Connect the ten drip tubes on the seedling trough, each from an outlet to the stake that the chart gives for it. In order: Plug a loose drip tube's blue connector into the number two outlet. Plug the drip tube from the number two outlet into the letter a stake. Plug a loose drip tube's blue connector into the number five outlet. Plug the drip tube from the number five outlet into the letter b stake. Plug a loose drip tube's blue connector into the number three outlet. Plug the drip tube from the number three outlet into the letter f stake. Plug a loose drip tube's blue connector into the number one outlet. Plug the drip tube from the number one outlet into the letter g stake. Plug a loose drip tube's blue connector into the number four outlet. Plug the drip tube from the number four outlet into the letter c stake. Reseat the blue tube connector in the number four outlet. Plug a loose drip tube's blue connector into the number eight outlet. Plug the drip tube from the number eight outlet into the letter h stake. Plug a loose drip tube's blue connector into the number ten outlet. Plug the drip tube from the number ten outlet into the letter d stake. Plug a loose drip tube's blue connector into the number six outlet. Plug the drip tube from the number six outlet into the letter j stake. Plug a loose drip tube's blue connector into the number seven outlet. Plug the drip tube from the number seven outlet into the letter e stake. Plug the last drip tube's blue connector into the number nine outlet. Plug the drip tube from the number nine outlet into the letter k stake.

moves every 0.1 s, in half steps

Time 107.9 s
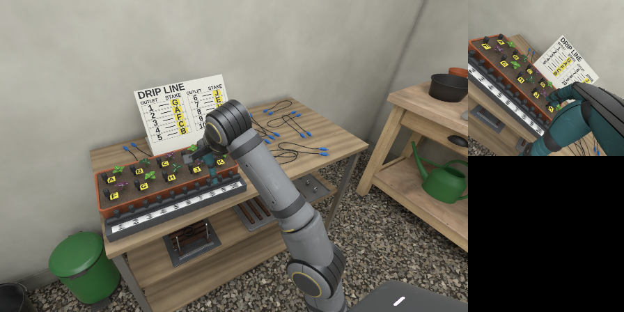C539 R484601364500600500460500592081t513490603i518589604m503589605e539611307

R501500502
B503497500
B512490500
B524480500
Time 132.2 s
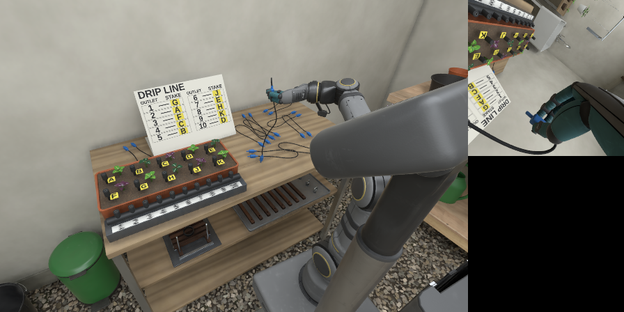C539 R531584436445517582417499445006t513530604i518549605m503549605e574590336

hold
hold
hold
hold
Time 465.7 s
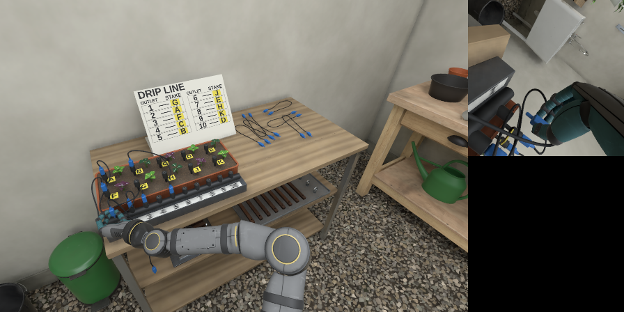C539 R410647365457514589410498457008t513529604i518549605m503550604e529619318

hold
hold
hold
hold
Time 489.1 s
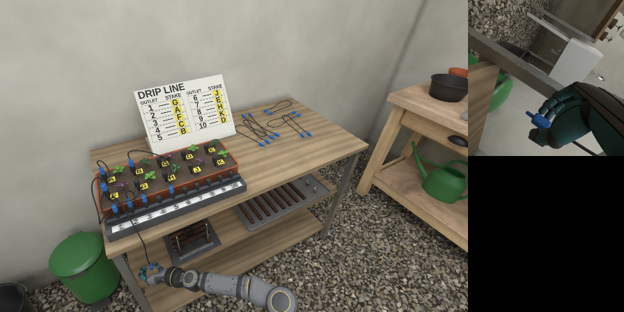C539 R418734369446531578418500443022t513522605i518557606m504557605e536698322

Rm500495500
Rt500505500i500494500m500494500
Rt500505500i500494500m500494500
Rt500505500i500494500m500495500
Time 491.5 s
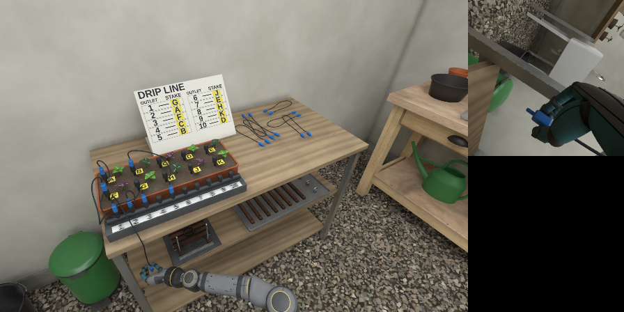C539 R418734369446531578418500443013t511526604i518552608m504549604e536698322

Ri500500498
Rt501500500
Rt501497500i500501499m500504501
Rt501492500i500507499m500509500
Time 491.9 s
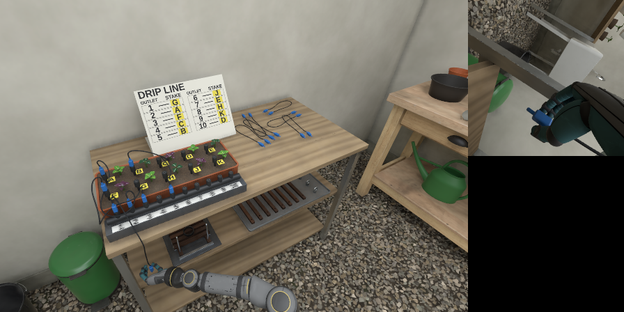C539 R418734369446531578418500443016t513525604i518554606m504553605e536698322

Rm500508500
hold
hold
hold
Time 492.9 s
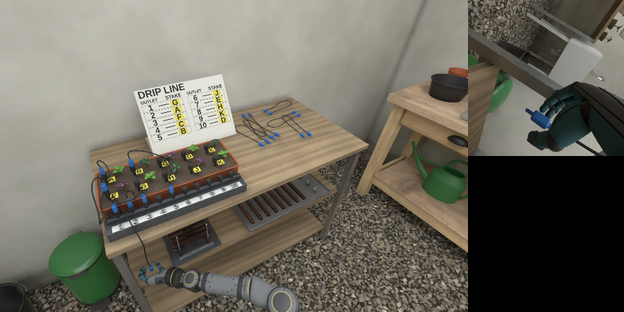C539 R419734368446531578418500443031t513517604i518562605m504561605e537697321

hold
hold
hold
R502500499499496504500t500501500
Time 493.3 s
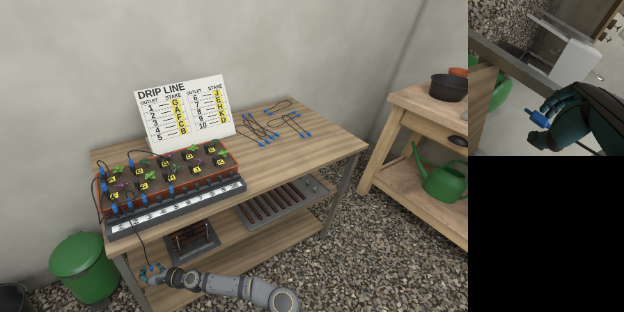C539 R420734368446531578418500443031t513517604i518562605m504561605e538697321

R503504497500490508500t500505500i500498500m500499500
R505506496501486510500t500502500
R505506496501484512500t500502500
R503504497501486510500t500507499i500495500m500497500
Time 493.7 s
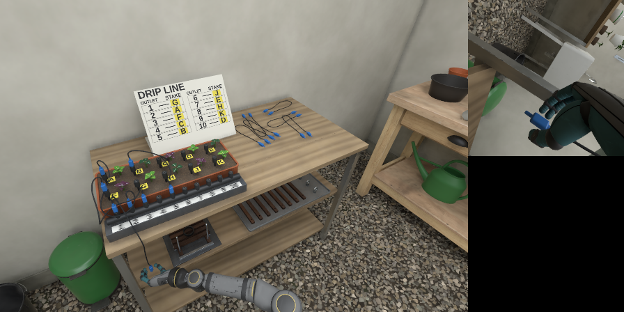C539 R420734367439528574422496438027t513520604i518560605m504560605e540703321

R504502499500490508500t499500500i500501500m500501500e508524498
Rt500506499i500496499m500498500
R502498499501496502500t500497500i500501500
hold
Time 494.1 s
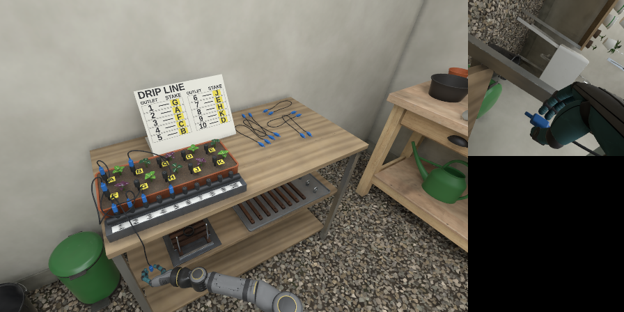C539 R420734367436527572424494435022t513523604i518557605m504558605e541707321

Rt500497501i500501501
hold
hold
Rt500502500i500497500m500498500
Rt500506500i500494500m500496501
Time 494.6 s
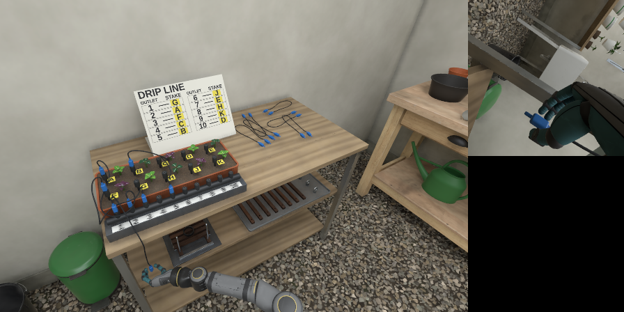C539 R420734367436526572425494435022t513522605i518557606m504557605e541706321

Ri500494500
Rt500505500i500494500m500495500
Rt500505500i500494500m500494500
Rt500504500i500494500m500494500
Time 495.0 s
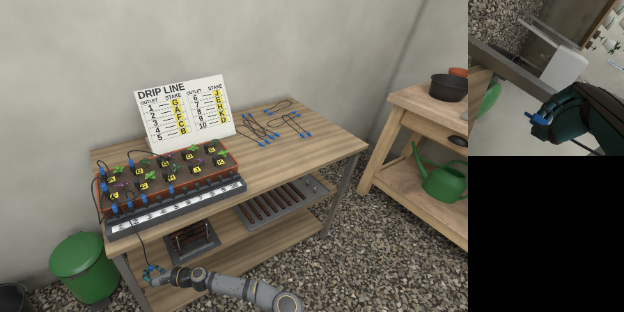C539 R420734367436526572425494435011t513527605i518550606m504551606e541706321

Rt500500499i500498500m500494500
Rt500505499i500496499m500499499
Rt501512496i499493497m500498498
Rt502518494i499489495m500497497
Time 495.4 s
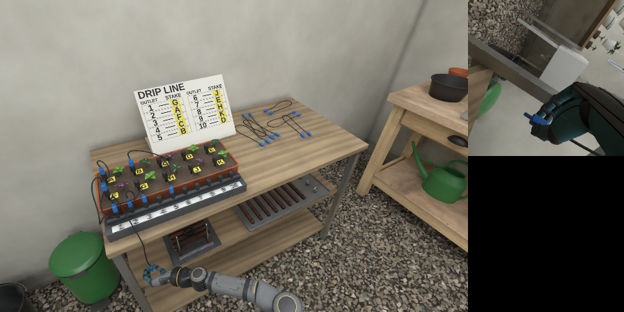C539 R420734367436526572425494435009t512528605i518549606m504550605e541706321

Rt502518493m500495497
Rt502517494i499488496
hold
R502498499m500494498
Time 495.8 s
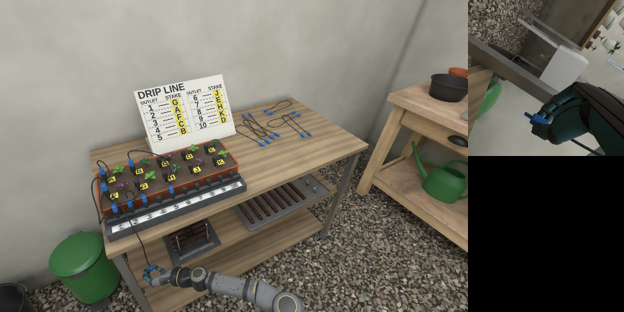C539 R420734367436526572425494435008t513529604i517549606m503550605e541706321

R508490491500502500500i500488495
R517478480499504498500
R531458464499508496500
R544436452499512496500
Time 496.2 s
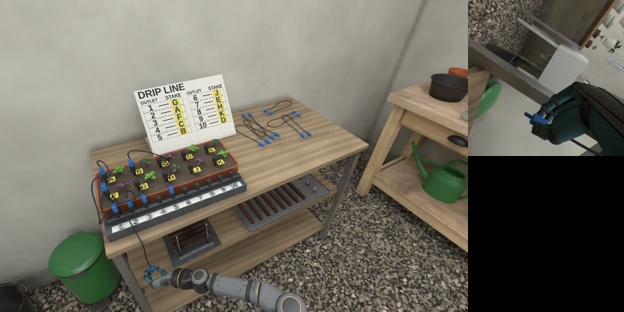C539 R423731364438527573423495437008t513529604i518548606m503550605e543704319

R550412450498516494500
R551394454496518493500
R543380471496518493500
R535370484496518493500
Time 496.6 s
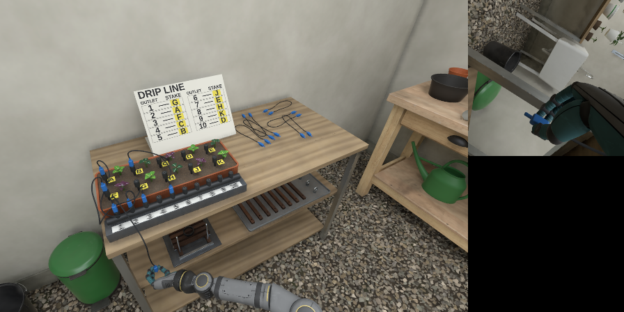C539 R431715358446530578417496444008t513529604i518548606m503550605e549687310

R529362493498518492500
R525358499498518492500e472368391
R525356501498518492500
R526360503498518492500
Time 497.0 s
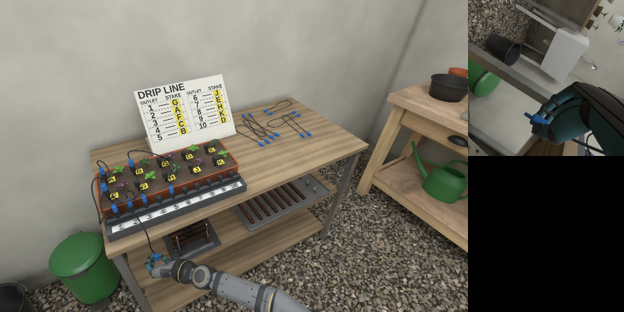C539 R435696358453533582413498451008t513529604i518548606m503549605e546667294

R524368505498518492500
R520380505498516494500
R514400506498514494500
R512422505499510496500
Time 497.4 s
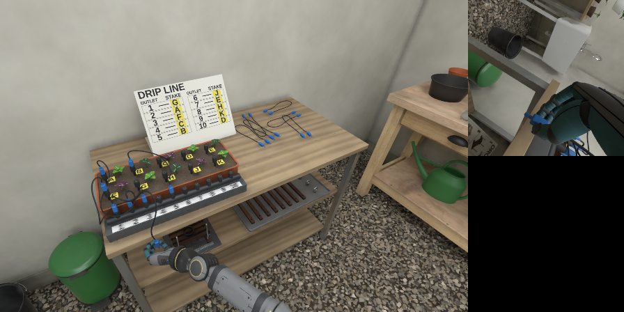C539 R439678359462535585409501459008t513529604i518548606m503549605e539655279

R507450504
hold
R502488501
hold
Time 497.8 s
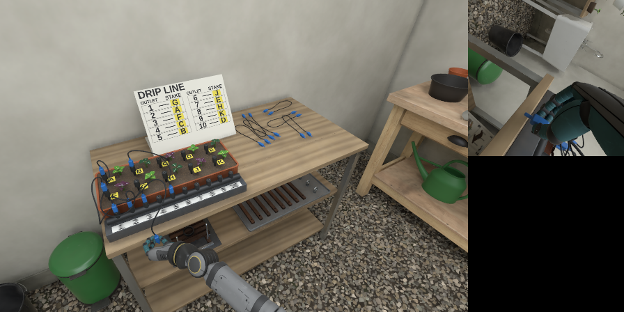C539 R440671359464536586408502461008t513529604i518548606m503549605e537653276

hold
hold
hold
hold
R501494502
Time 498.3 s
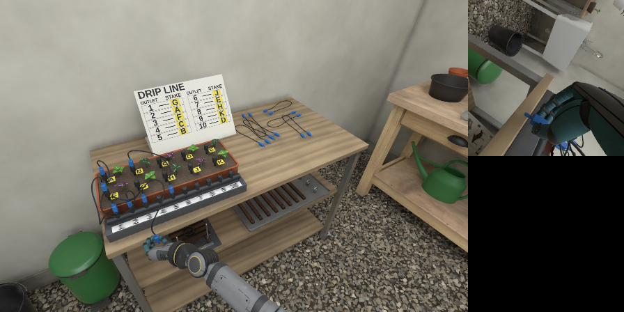C539 R440671359464536586408502461008t513529604i518548606m503549605e537653275

R501486502e500486500
R500472500e500472500
R500460500e501458502
R500450500e500448500
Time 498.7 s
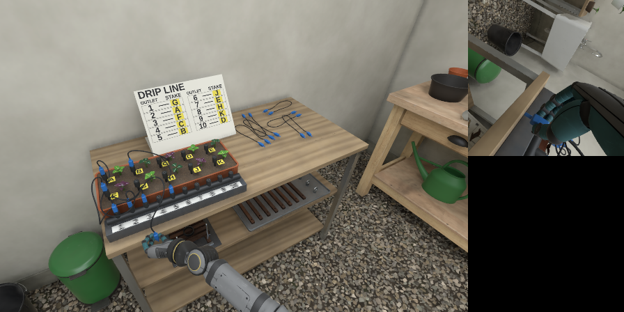C539 R440667359464536586408502461008t513529604i518548606m503549605e537650275

R501440502e499442498
R501428502e497438497
R501426502e497438497
R500430500e498438499
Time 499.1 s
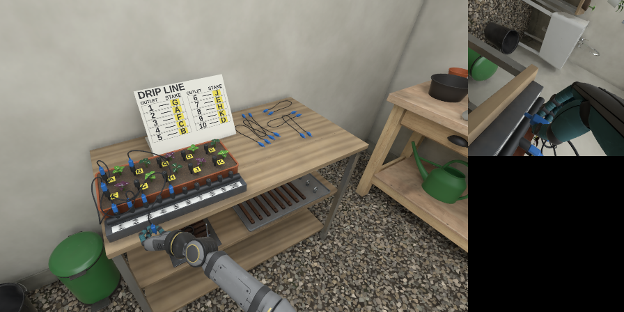C539 R440658359464536586408502461008t513529604i518548606m503549605e536641275

R500436500e500440500
R500440500e500440500
R501442502e500440500
R501442502e500440500
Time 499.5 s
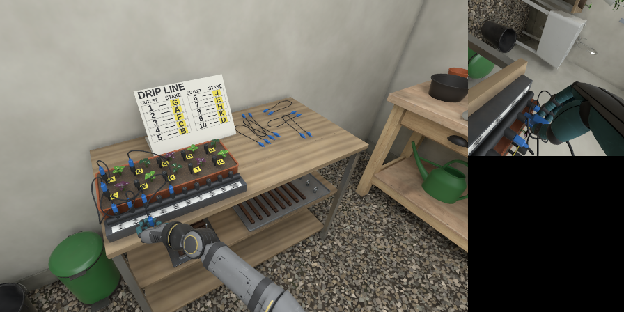C539 R440648359464536586408502461008t513529604i518548606m503549605e536632275

R501442502e500440500
R501440502e500440500
R500440500e500440500
R501438502e500440500
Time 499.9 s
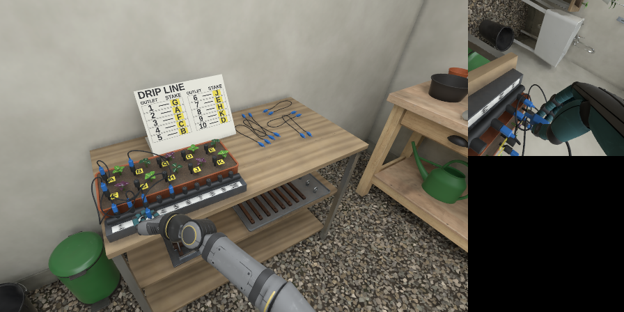C539 R440639359464536586408502461008t513529604i518548606m503549605e536623275

R500440500e500440500
R501442502e501440502
R501442502e500440500
R501440502e500440500
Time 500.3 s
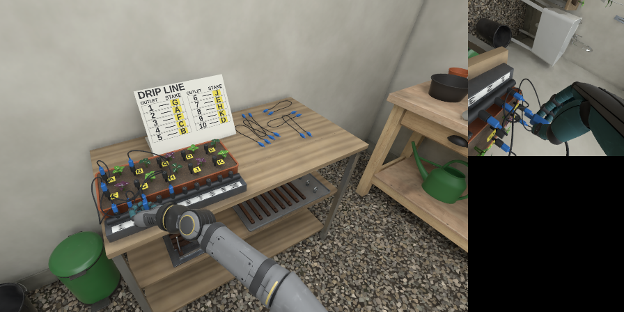C539 R440631359464536586408502461008t513529604i518548606m503549605e536614275

R501440502e500440500
R500440500e500440500
R500440500e500440500
R500440500e500440500
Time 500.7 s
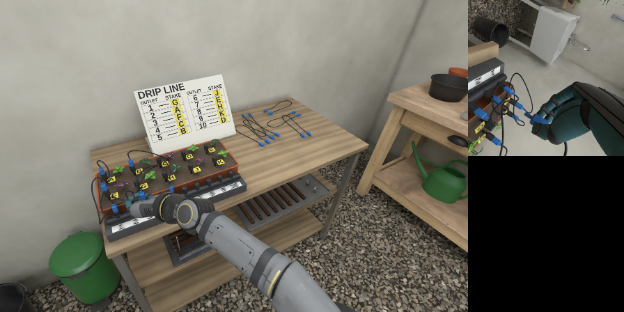C539 R440622359464536586408502461008t513529604i518548606m503549605e536605275

R501440502e500440500
R501440502e500440500
R501440502e501440502
R501440502e500440500
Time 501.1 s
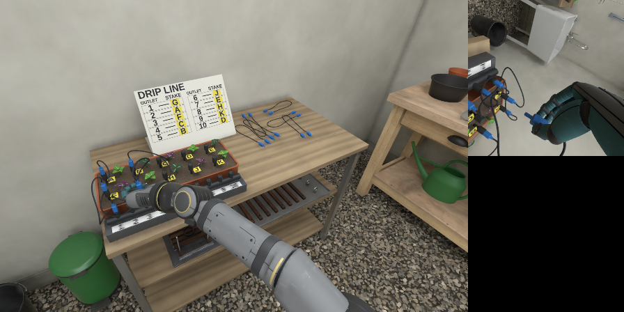C539 R440612359464536586408502461008t513529604i518548606m503549605e536596275

R501442502e502440501
R501450502e503442503
R500460500e505450503
R500472500
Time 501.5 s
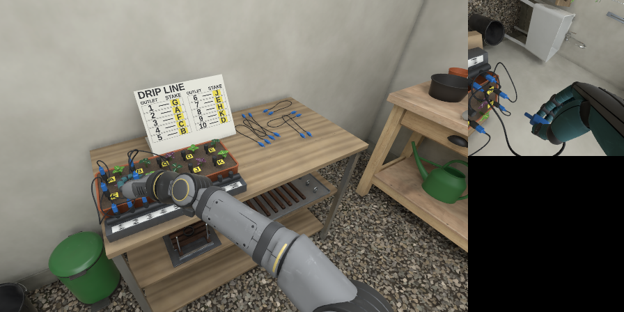C539 R440605359464536586408502461008t513529604i518548606m503549605e536587275

hold
hold
hold
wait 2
R495494512
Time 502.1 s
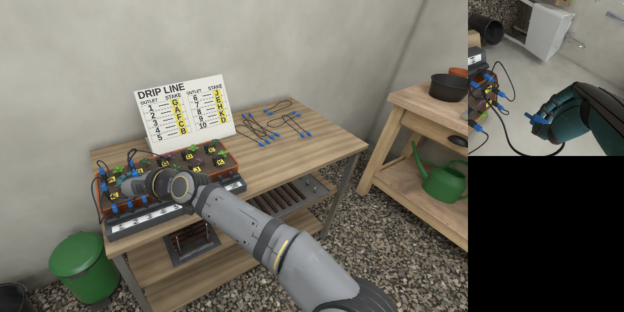C539 R440603359464536586408502461008t513529604i518548606m503549605e537585275

R488488524
R480482545499500502500
R472476562
R464474577499498504500
